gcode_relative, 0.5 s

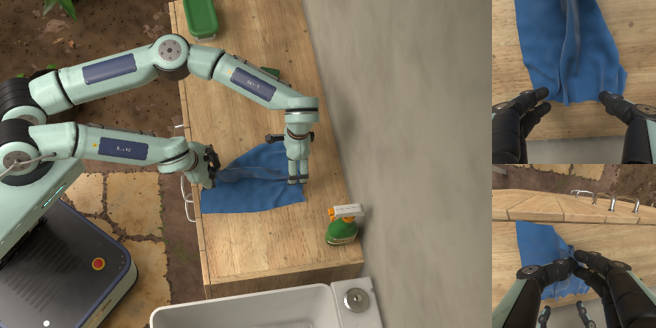R 477 460 899, 7 42 -91, -72 65 25, 0, tips 0 -6 173, 15 9 176, -15 8 176. L 645 620 889, 0 -2 -100, -69 72 -1, 87, tips 0 56 176, 15 -54 178, -15 -54 178. Camera 1002 -119 2509, -25 36 -90, 81 59 1

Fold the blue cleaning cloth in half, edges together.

T2 G91 G1 X11.8 Y-8.9 Z-46.1 A-0.1 B0.0 C-0.1 S87.9
